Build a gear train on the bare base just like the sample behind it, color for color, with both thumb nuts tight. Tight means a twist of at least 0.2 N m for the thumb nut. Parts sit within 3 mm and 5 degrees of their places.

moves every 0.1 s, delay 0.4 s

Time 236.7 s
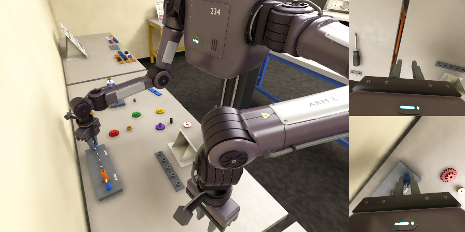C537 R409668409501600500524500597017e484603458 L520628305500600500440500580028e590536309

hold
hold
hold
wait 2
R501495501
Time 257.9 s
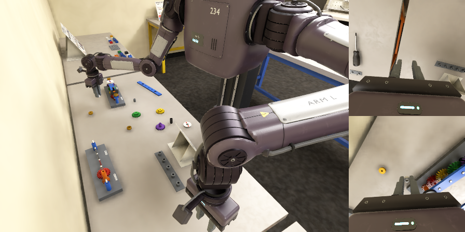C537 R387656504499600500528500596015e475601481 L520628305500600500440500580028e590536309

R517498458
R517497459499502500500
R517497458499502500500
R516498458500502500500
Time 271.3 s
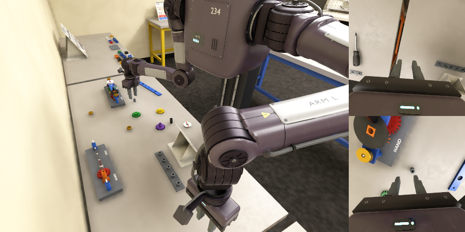C537 R437667519500600500552500585036e511608469 L520628305499600500440500580028e590536309

hold
hold
R500500501
hold
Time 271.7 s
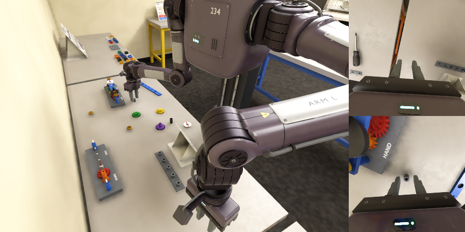C537 R437675521500600501552500585036e510608469 L520628305500600500440500580028e590536309

hold
hold
hold
R501500501500500500464
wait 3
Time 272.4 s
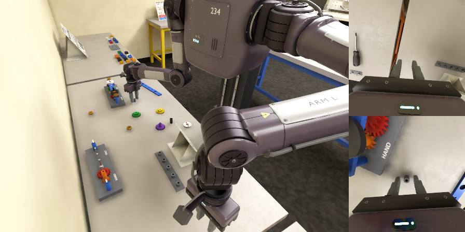C537 R437676521500600501552500585036e510608469 L520628305500600500440500580028e590536309

hold
hold
hold
hold
R500495500
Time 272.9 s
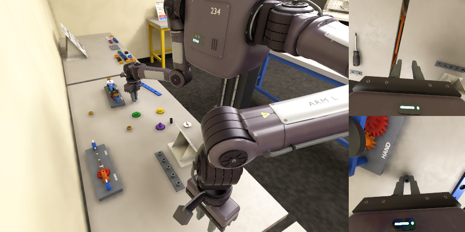C537 R437676521500600501552499585015e510608469 L520628305500600500440500580028e590536309

R500489500
R500484500
R500480498
R499480488499499500500
R498484477499498500500
R496489466500498500500
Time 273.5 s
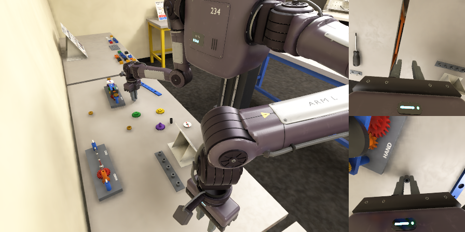C537 R437672521500600501552499585015e511608469 L520628305500600500440500580028e590536309

R495493459500497500500
R495494457500497500500
R495494456499497500500
R495494457499497500500
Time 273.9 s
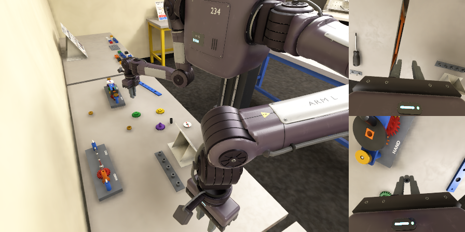C537 R436665513500600501551500586015e516607468 L520628305500600500440500580028e590536309

R495494458499497500500
R495494458499497500500
R494494458500496500500
R494494458500496500500
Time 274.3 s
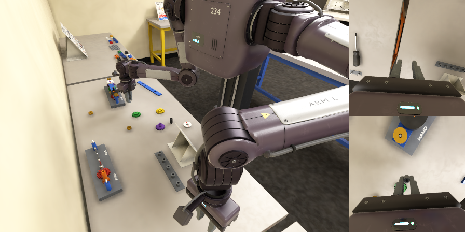C537 R434662496500600501547499588015e520607470 L520628305500600500440500580028e590536309

R494494457499497500500
R494494458499497500500
R494494458499497500500
R495494457499497500500
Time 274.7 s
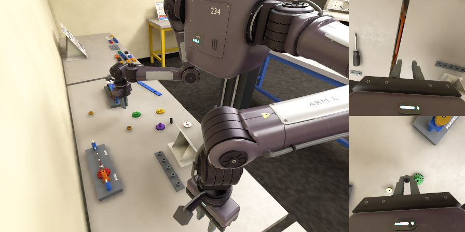C537 R431659474500600501542499591015e520607476 L520628305500600500440500580028e590536309

R495493457499497500500
R495493457500497500500
R495494458500497500500
R494494458499497500500
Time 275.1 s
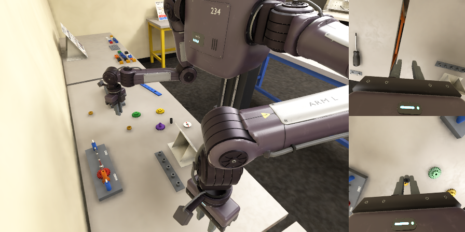C537 R428657457500600501538499592015e516607478 L520628305500600500440500580028e590536309

R494493457499497500500
R494493457499496500500
R494494458499496500500
R495495458
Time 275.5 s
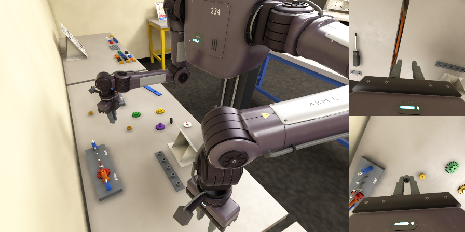C537 R426654437500600501534499594015e506608477 L520628305500600500440500580028e590536309

R495496458500498500500
R495498462
R496500467
R497501473
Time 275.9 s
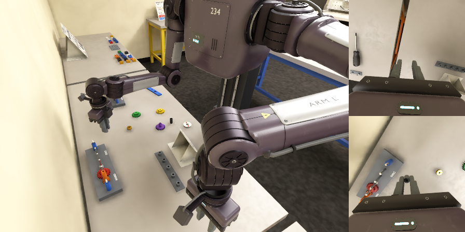C537 R422652415500600501529499596015e493607467 L520628305500600500440500580028e590536309

R497501479499500501500
R498501484
R499501489
R499500495
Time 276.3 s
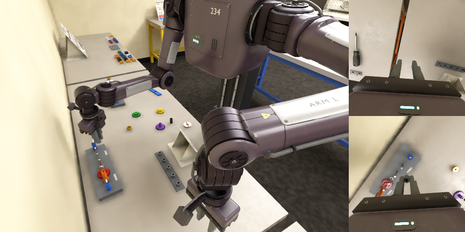C537 R420651400500600501527499596015e487604459 L520629305500600500440500580028e590536309

hold
hold
hold
hold
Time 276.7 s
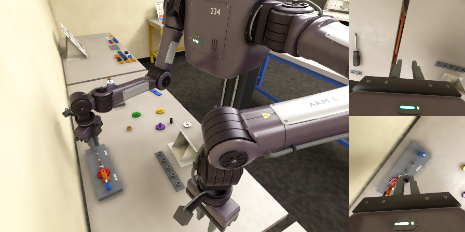C537 R419652391500600501527499596015e485602453 L520628305499600500440500580028e590536309

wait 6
R501500502
R501503501
R501505501
R501505501
R501505502
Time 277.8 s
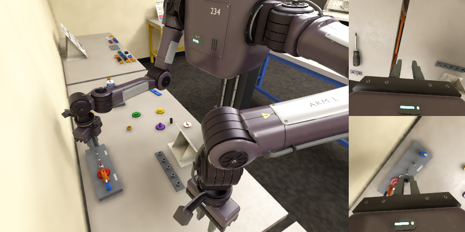C537 R419652391500600501527500596015e484602453 L520628305499600500440500580028e590536309

R501505502
R501505501
R501505501
R500504501
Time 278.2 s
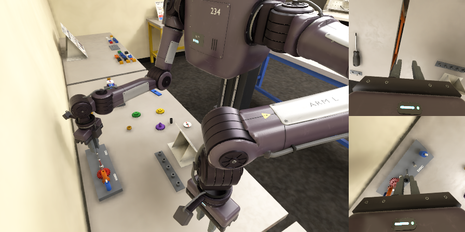C537 R419654391500600501527500596015e485602453 L520628305499600500440500580028e590536309

hold
R501501501
R501501502
R501502502
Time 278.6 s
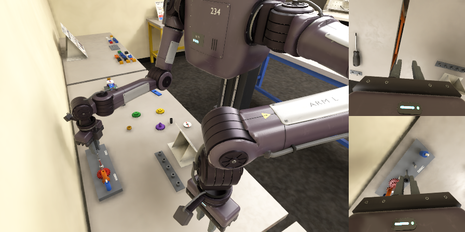C537 R419657391500600501527499596015e485602453 L520628305499600500440500580028e590536309

R500502502
R500502501
hold
R500501501
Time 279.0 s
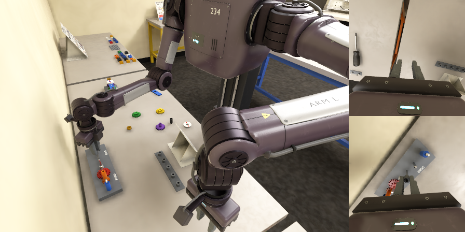C537 R419658391499600501527500596015e486602453 L520628305499600500440500580028e590536309

hold
R501502502
R501503502
R500504502
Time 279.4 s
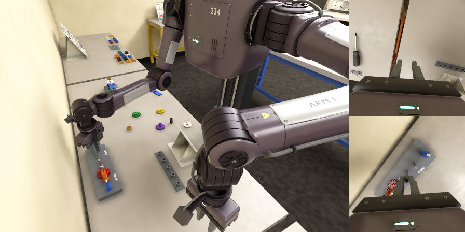C537 R419659391500600501527499596015e486602452 L520628305499600500440500580028e590536309

R500505501
R501505501
R501504501
R500504501
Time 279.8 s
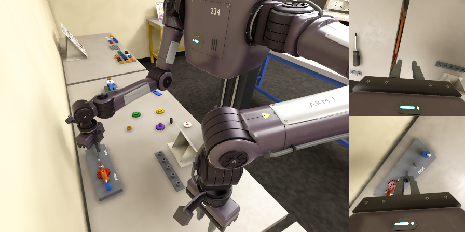C537 R419661391500600501527500596015e486602452 L520628305499600500440500580028e590536309

R500505501
R500506502
R500505502
R500504501
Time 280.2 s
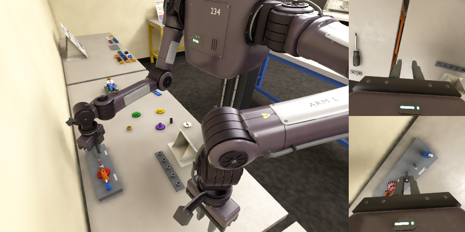C537 R419663391499600501527499596015e486602452 L520628305499600500440500580028e590536309

R501504501
R501504502
R501504502
R500504501
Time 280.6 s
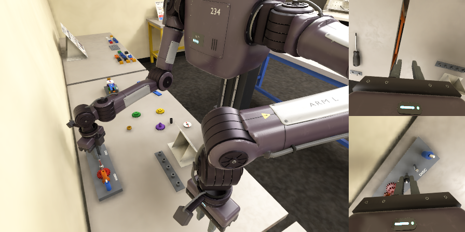C537 R419665391500600501527499596015e486602451 L520629305500600500440500580028e590536309

R500505501
R500505501
R500504501
R500503501
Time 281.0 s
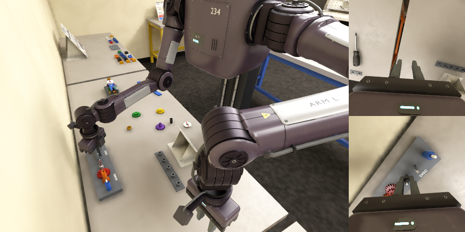C537 R419667391500600501527499596015e486602451 L520628305499600500440500580028e590536309

R501502501
R501502501
R501502501
R501502501
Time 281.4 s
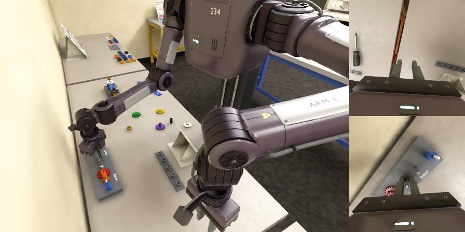C537 R419670391500600501527499596015e486602451 L520628305499600500440500580028e590536309

hold
R501502501
hold
R500499501
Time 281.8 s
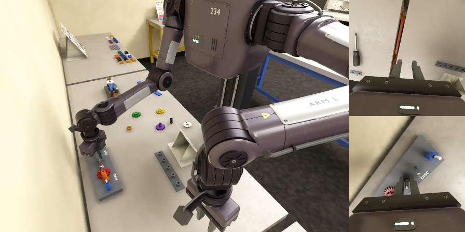C537 R419671391499600501527499596015e486602450 L520628305499600500440500580028e590536309

hold
hold
hold
hold
hold
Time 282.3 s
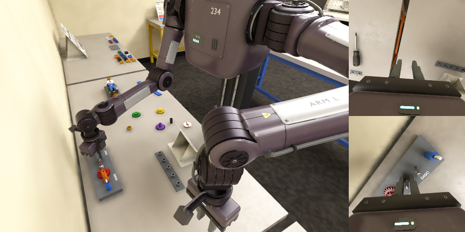C537 R419671391499600501527499596015e486602450 L520629305499600500440500580028e590536309

hold
R501500501500500500514
R501499501499500500508
hold
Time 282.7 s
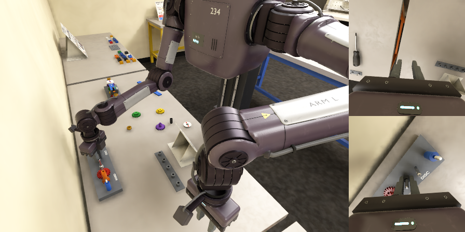C537 R419671391499600501527499596015e486602450 L520628305499600500440500580028e590536309

hold
hold
R500500502
hold
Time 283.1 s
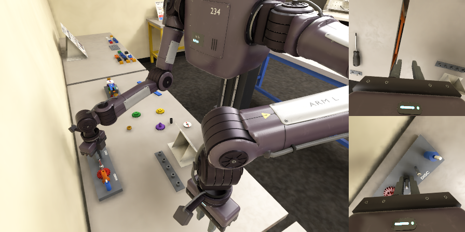C537 R419671391499600500527500596019e487602450 L520628305499600500440500580028e590536309

hold
hold
R501494501
R501488502
